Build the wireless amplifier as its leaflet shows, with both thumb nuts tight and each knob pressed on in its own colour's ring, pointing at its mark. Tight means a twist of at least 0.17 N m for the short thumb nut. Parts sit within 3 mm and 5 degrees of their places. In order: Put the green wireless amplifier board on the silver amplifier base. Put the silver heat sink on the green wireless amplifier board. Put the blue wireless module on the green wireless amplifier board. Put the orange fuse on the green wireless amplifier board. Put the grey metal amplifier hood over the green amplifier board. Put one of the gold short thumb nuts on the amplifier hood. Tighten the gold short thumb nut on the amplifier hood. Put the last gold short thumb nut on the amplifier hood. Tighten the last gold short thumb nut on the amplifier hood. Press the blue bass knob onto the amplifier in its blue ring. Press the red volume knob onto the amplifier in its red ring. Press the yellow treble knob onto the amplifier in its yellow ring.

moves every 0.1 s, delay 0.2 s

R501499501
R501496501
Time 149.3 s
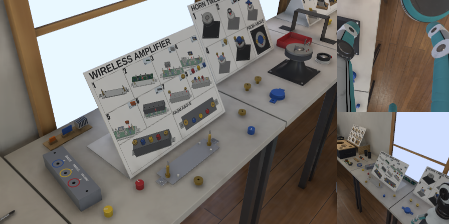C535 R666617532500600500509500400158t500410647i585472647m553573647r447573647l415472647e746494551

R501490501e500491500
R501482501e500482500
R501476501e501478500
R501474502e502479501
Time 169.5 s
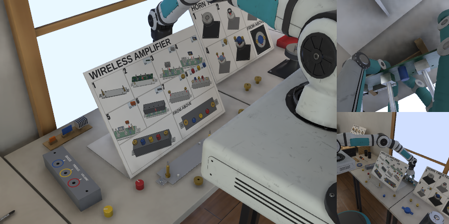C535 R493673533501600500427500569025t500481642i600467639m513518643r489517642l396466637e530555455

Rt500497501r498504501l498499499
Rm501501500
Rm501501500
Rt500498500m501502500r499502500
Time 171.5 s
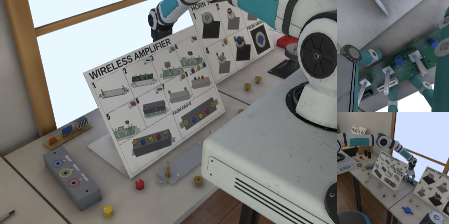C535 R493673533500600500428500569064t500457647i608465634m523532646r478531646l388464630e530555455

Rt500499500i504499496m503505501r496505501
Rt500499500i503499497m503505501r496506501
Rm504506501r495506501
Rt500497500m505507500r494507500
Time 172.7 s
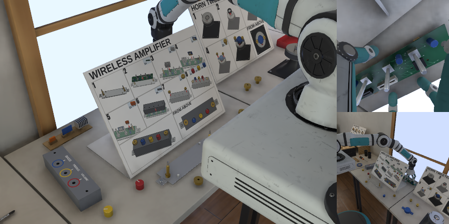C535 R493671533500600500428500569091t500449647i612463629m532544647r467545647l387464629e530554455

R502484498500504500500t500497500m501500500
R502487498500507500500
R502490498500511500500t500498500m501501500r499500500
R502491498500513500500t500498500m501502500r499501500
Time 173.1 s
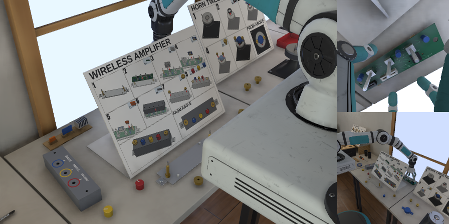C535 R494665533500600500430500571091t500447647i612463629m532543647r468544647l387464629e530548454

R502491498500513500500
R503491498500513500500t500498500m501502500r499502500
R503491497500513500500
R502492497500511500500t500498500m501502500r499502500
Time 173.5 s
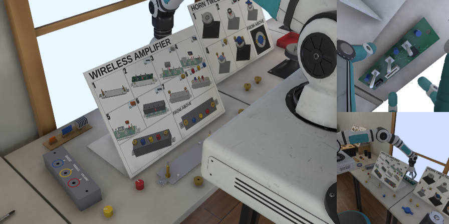C535 R494662532500600500444500583094t500445647i612463629m533545647r468544647l387464629e531544454

R502493498500510500500
R502494498500507500500r499501500
R501496498500505500500t500499500r499501500
R501498499
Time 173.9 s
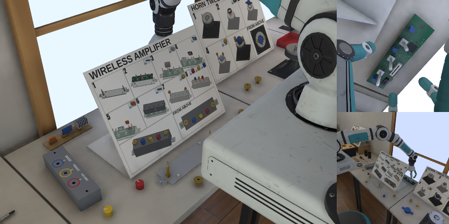C535 R495659531500600500460500592098t500443647i612463629m534546647r467546647l387464629e531541453

hold
hold
hold
R501499498500493500500t500498500m501502500r499502500
R501499497500486500500r499501500
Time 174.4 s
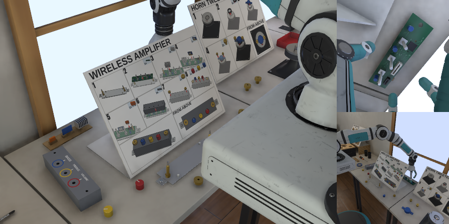C535 R496658531501600500464500593099t500442647i612463629m534547647r466547647l387464629e531540453

R501500497500484500500t500497500m502503500r498503500
R501500497500484500500t500499500m501501500r499501500
R501500497500484500500t500497500m502503500r498503500
R501499497500485500500m502502500
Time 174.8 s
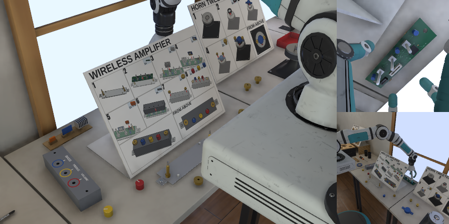C535 R496658530501600500449500586103t500440647i612463629m535548647r465548647l387464629e531539453

R501499498500491500500
R501499499500497500500r499501500
hold
hold
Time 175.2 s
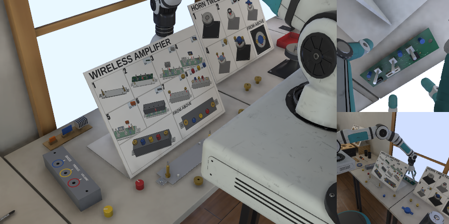C535 R496658530501600500432501574109t500438647i612463629m537550647r464550647l387464629e531539453

Rt500498500i499500501m501502500r499501500l501500501
Rt500491501i493502506m505507501r495507501l507502506
Rt500486502i483506513m510514502r490514502l517505513
Rt500477500i477508515m513518500r487518500l523508515
Rt500482499i480507512m511515499r489515499l521507512
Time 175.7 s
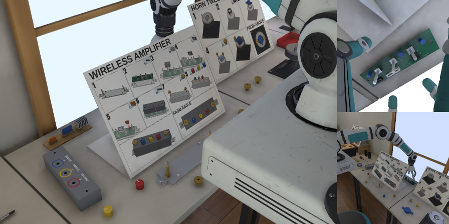C535 R496658530501600500432501573114t500434647i611464631m538553647r462553647l389464631e531539453

Rl513504506
Rt500496499r497504499
hold
hold
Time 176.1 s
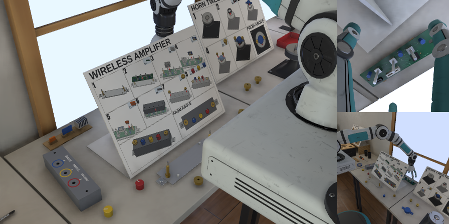C535 R496658530501600500432501573158t500411647i587472646m553572647r447572647l413472646e531539453

R500500499t500505500i496501500m498497500r502497500l504501500
Rt500507500i493502500m496495500r504495500l507502500
R500500499t500510500i491503500m495493500r505493500l506502500
R501500499t500504500i491503500m498497500r502497500l505502500
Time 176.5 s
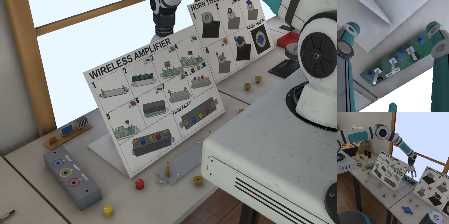C535 R496659530501600500432501573158t500411647i585472647m552572647r448572647l416472647e531539453

R501501499t500505500i491503500m497496500r503496500l506502500
R501501499t500506500i496501500m496495500r504495500
R500501499t500508500i495501500m494492500r506492500l507502500
Rt500507500i495502500m494492500r506492500l508503500
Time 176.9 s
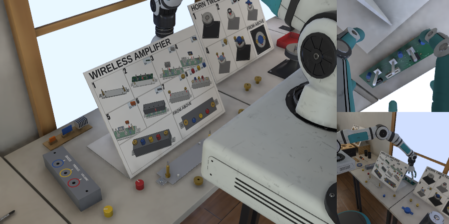C535 R496659530501600500432501573143t500421647i572477647m547565647r453565647l425476647e531539453

R501500499t500507500i492503500m494492500r506492500l510503500
R501500499t500506500i491503500m494492500r506491500l511504500
R501501499t500506500i490503500m494491500r506491500l511504500
Rt500506500i489503500m494491500r506491500l511504500
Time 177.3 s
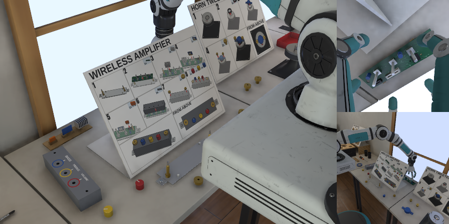C535 R496660530501600500432501573121t500431647i566479647m540555647r460555647l435479647e531540453

R500500499t500507500i489503500m494491500r506491500l511503500
R500500499t500507500i489504500m494491500r506491500l510503500
R501501499t500508500i489504500m493491500r507491500l510503500
R501501499t500508500i490504500m497496500r503496500l505502500
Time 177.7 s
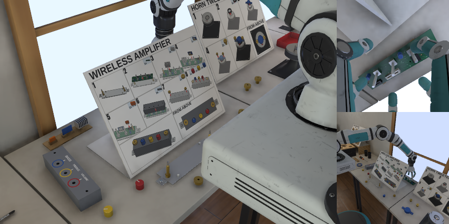C535 R496660530501600500432501573098t500439647i553482647m533545647r467544647l448483647e531540453

Rt500509500i489503500m497496500r504496500l506502500
R500500499t500510500i494502500m496495500r504495500l506502500
Rt500511500i494502500m494492500r506492500l509503500
R501501499t500511500i494502500m493491500r507491500l510503500
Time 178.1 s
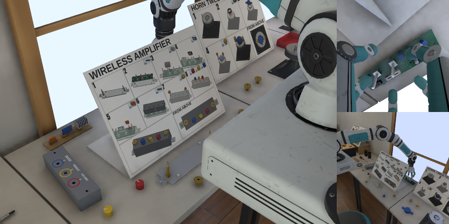C535 R496661530501600500432501573081t500449647i541487647m528538647r473538647l456486647e531541453

Rt500511500i491503500m493490500r507490500l511503500
R500500499t500511500i490503500m493490500r507490500l511504500
R500500500t500511499i489504499m493490499r507490499l511504499
R501501499t500511499i494502499m496494499r504494499l506502499
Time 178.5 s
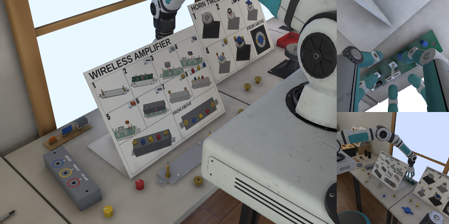C535 R496662530501600500432501573054t500463647i533489647m520528647r480528647l467489647e531541453

Rt500505500i494502500m496495500r503495500l505502500
Rt500504500i496501500m498497500r502498500l504501500
Rt500501500i498501499m498497499r502497499l502501499
Rt500507497i491503496m494491495r507491495l509503496
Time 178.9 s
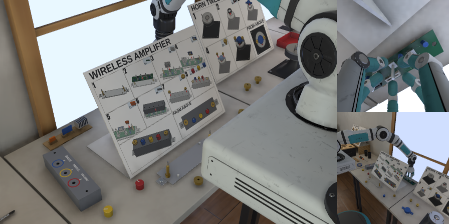C535 R496663530501600500432501573035t500474646i526492647m515520647r485520647l475492646e531542453

Rt500502500i497501500m499498500r501498500l503501500
Ri500500501m499500500r500499500l500500501
Rt500504498i494502497m496495497r504495497l506502497
Rt500500501i501500501m501502501r499502501l499500501
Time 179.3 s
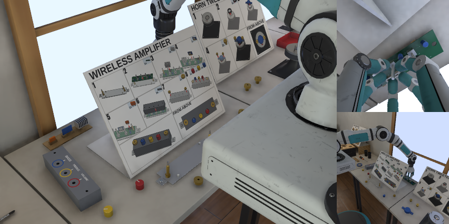C535 R496662530501600500432501573023t500478645i519494645m511515645r489515645l481494645e531542453

Rt500500501i499500500m501500500r500501500l500500501
Rt500504498i494502497m497495497r503495497l506502497
Rt500500501i501499501m502502501r498502501l499499501
Rt500500501m502503502r498503502
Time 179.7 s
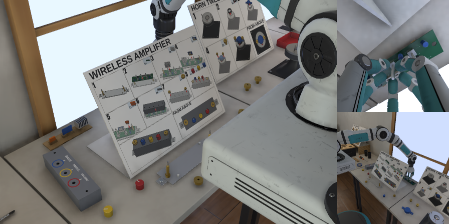C535 R496662530501600500432501573023t500478646i519494645m511515645r489515645l481494646e531542453

hold
hold
hold
Rt500504500i498501500m498498500r501498500l503501500
Rt500505500i496502500m497497500r502496500l504502500
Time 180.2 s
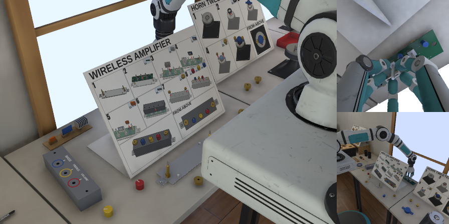C535 R496662530501600500432501573025t500479647i519493646m512516646r488517646l481493646e531542453

Rt500505500m497496500l505502500
Rt500505500i496502500m497496500r503496500l505502500
Rt500505500i496501500m497496500r503496500l505502500
Rt500505500i495501500m497496500r503496500l505502500
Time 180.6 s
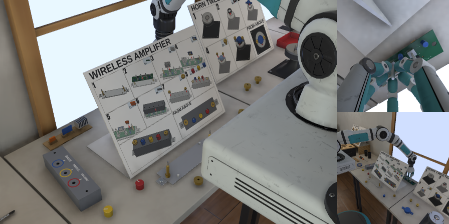C535 R496662530501600500432501573017t500484647i516495646m510514647r490513646l485495647e531542453

Rt500506500i495501500m497496500r503496500l505502500
Rt500506500i495502500m497496500r503496500l506502500
Rt500506500i494502500m497495500r504495500l507502501
Rt500506498i493502500m496494501r505494500l508502500
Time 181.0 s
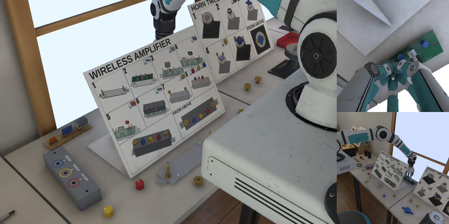C535 R496662530501600500432501573008t500489647i512496647m507510647r492510647l488497647e531542453

Rt500505498i491502501m495493501r505492501
Rt500513493i486504491m491488491r509487491l518505492
R500498499t500518490i479507483m486481482r513482484l525508486
R501497499t500520487i477508479m485480479r514480480l528510482
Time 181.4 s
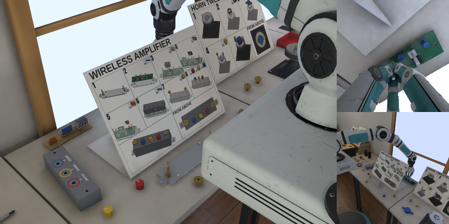C535 R496662530501600500432501573003t500491648i510497650m506509651r495508650l492498650e531542453

R501495500t500517489i480507484m486481483r513481483l526508484
R500493500t500516490r512481484
R500491499i480506486
R500490498
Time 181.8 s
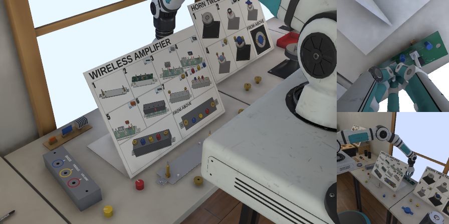C535 R496662530501600500432501573001t500494647i508498647m506509648r496508648l494499650e531541453

R500489499
R501490500t500517489i478506484m484478481r514479482l529508481
R501493500t500519488i476507482m483476479r515477480l531508479
R501496499t500521486i474508479m481474476r516475477l534509475
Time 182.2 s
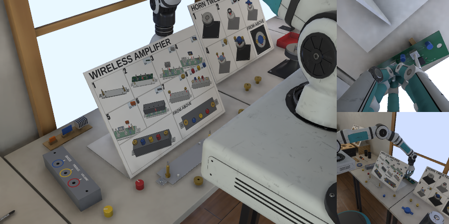C535 R496657530501600500432501573001t500494647i508498647m506509648r496508648l494499650e531538452

Ri474509480
Rm482475478
Rr516475478
R500498499
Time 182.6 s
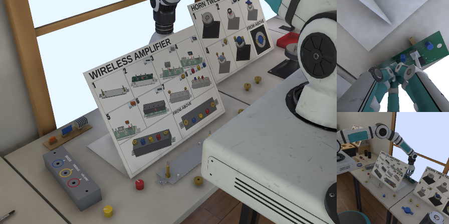C535 R496656530501600500432501573001t500494647i508498647m505509648r496508648l494499650e531537452

R500495499501502500500
R500491498502504499500
R500488498502506498500
R500486498502507497500
R499484497502508497500i475510481m482476478l534510475
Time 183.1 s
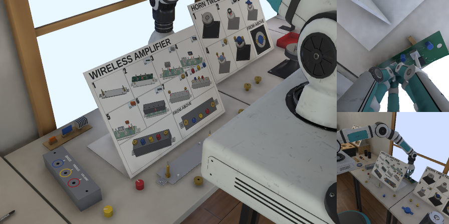C535 R496654530502600502435500576001t500494647i508498647m505509648r496508648l494499650e531535452

R498481498503509497500
R498479497503509497500
R498476496502506497500
R497472494
